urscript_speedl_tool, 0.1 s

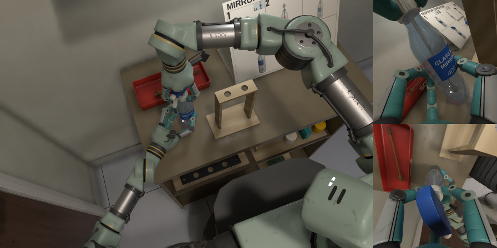R -84 687 412, 0 100 0, 5 0 -100, 28, tips 0 -24 146, 18 12 146, -17 10 146. L -99 797 421, 48 0 88, 88 0 -48, 40, tips 0 49 146, 7 -16 140, -8 -16 139. Base. Camera 883, -9 90 42, 99 10 0

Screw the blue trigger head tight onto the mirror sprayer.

speedl(in_tool([0.000, 0.000, 0.000, 0.00, 0.00, 1.62]), a=5) # right
rq_move(233) # right
set_thumb([0.000, 0.000, 0.000]) # right
set_index([0.000, 0.000, 0.000]) # right
set_middle([0.000, 0.000, 0.000]) # right
speedl(in_tool([0.000, 0.000, 0.000, 0.00, 0.00, 0.00]), a=5) # left
rq_move(211) # left
set_thumb([0.000, 0.000, 0.000]) # left
set_index([0.000, 0.000, 0.000]) # left
set_middle([0.000, 0.000, 0.000]) # left
set_base([0.000, 0.000, 0.00])
